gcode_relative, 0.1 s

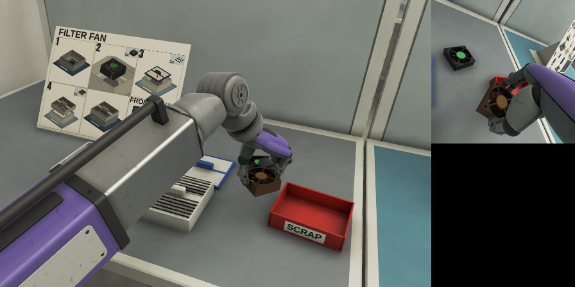R 713 -227 94, 0 2 -100, 74 -67 -1, 55, tips 14 13 122, 23 83 123, 6 83 123, -8 29 64, -17 31 56. Base. Camera 112 -354 514, 81 31 -50, 38 -92 5

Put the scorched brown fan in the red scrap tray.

G91 G1 X3.8 Y-21.7 Z-0.1 A0.1 B0.2 C-2.1 S40.0
